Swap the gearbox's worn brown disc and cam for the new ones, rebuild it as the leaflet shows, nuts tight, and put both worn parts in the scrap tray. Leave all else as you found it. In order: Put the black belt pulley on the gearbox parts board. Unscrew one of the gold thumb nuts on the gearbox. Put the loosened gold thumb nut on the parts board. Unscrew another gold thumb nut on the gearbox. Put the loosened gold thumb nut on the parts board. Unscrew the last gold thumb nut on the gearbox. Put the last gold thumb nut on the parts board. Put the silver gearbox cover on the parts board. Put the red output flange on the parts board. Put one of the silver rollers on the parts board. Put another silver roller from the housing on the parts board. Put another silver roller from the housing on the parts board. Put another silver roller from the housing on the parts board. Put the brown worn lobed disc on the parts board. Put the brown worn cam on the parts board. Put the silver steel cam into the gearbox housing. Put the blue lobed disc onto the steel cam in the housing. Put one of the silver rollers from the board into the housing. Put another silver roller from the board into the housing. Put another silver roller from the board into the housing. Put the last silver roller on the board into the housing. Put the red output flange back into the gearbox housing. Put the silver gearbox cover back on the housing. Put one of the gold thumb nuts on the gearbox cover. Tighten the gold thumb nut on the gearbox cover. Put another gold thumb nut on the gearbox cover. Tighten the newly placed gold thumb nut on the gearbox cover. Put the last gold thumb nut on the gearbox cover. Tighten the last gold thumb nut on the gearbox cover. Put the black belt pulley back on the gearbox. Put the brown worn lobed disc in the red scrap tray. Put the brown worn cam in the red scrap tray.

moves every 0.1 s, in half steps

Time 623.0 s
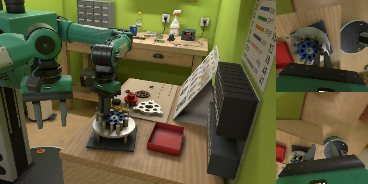C523 R447581377500600500404500474046e364550344 L474602434500600500418500557012e484553527

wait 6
L499498503500500500510
hold
hold
hold
hold
hold
L499480503
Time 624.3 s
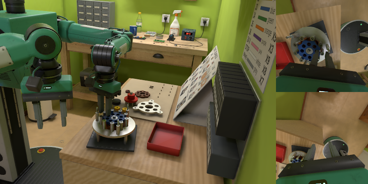C523 R447581377500600500404500474046e364550344 L474602434500600500418500557022e484553527

L499458503
L499434503e498456494
Re504506501 L498422507500500500505
L500418519500496500500e501454508
L504432537500492500500
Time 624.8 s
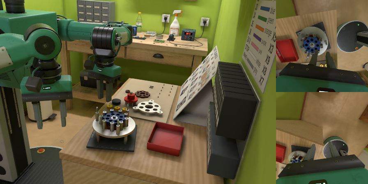C523 R447581377500600500404500474046e364550344 L474587436500600500417500556027e484544528

L510452560500488500500
L510482581501484502500
L513496589501480502500
L513498589500480500504e518502580
Re502500499 L511498589502482499500
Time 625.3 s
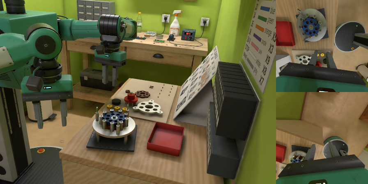C523 R447581377500600500404500474046e364551344 L478581455500600500410500543031e489542546

L512498591502482499500
L512498591500480500500
R499500504 L513502590501480502505
R506498519 L513498589501482502500
R514500535 L513498589500482500500
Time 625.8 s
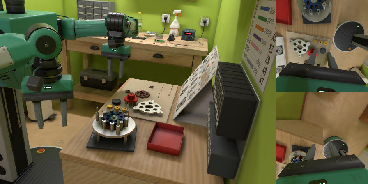C523 R448581378500600500403500474046e365550344 L481580478500600500404500527036e491543569

R523500556 L513498589500480500500
R530498572 L515498588503480501504
R535498579 L515498588503482501500
R535500579 L515498588500482500500
R533500580e577494516 L513498589500480500500e476500586
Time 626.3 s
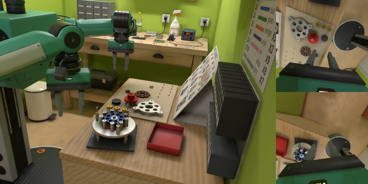C523 R456581396500600500403500474046e382551345 L486580501500600500400500510040e488545592

R532500582500500500504 L511498589500480500504
R532500582 L511498589500482500500
R533502580 L513500590502482499500
R535500579500500500497 L515498590502480499500
R535498579 L515498588500480500505
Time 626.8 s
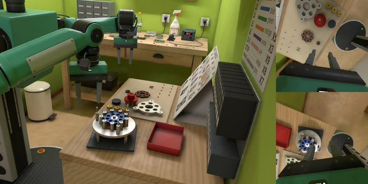C523 R465582417499600500403499474048e403551352 L489580524500600500400500492044e479546614

R535498579 L513498589500482500500
R535498579 L513498589500482500500
R535500579 L513498589500480500500
R534502577 L513498589500480500504
R532502578501500497505 L512498587502482499500
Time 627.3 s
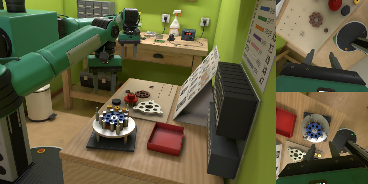C523 R475582437499600499403499474047e423551364 L493580547500600499403500474053e465548633

R530502578 L512498585503482501500
R532502578e553452552 L512498585501480502500
R534502577 L512498587500480500504
R534498575500500500505 L510496587501482497500
R532500576 L511494583502482499500
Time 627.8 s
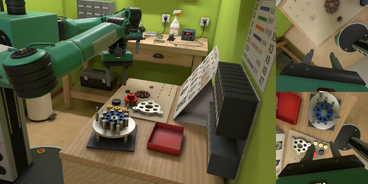C523 R484583458500600499403499474052e439544379 L497580571500600500409500458057e450550647

R532502576 L510498573500484500500
R532504576 L508498561500486500500
R532510576 L504498545502490499500
R531516574501500497503 L502498531502492499506
R529522573
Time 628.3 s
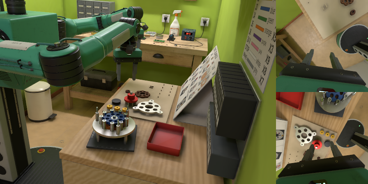C523 R492584477499600499403499474055e451544397 L499580585500600500414500449057e440550653

R525528570502500499495 L499498503500498500497
R521542563
R518554549 L497498499
R511558528499500498500
R503554508
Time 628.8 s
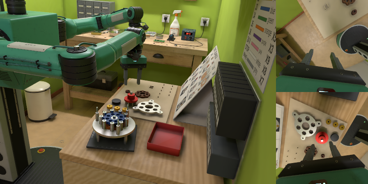C523 R499597493499600500403499474050e457550411 L500580586500600500415500447060e440551653

R497542499
R496528499
R498512501
hold
hold
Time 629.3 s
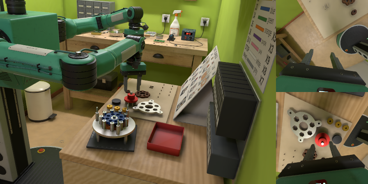C523 R499604494500600500403500474050e457554411 L499580586500600500415500447060e440550653

hold
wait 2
R496498495 L496498495
hold
L496496495
hold
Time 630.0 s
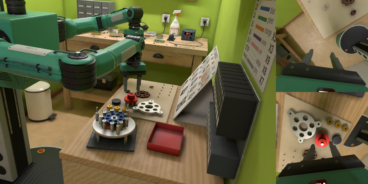C523 R499604493500600500403500474050e457554410 L499580586500600500415500447060e440551653

R497500499
hold
hold
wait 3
R497504499
R497510499
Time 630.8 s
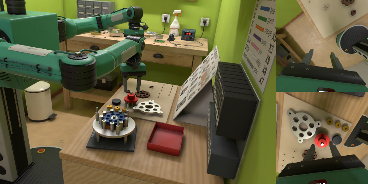C523 R499605493500600500403500474050e457554410 L499580586500600500415500447060e440550653

R496514499
R496514499
R497514499
R498514501
R498514501
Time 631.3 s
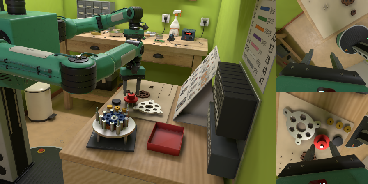C523 R499609493500600500403500474050e457556410 L499580586500600500415500447060e440550653

R497514499
R497514499
R497514499
hold
hold
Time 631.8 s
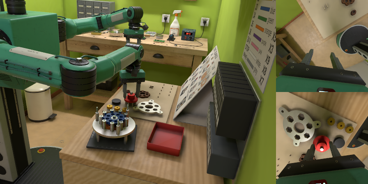C523 R499613493500600500403500474050e457558410 L499580586500600500415500447060e440550653

R497498499
hold
R497498499500500500494
hold
hold
R497498499502500499494
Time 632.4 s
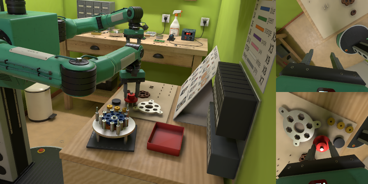C523 R499613493500600500403500474038e457558410 L499580586500600500415500447060e440550653

hold
R497498499500500500494
hold
R497498499500500500494
hold
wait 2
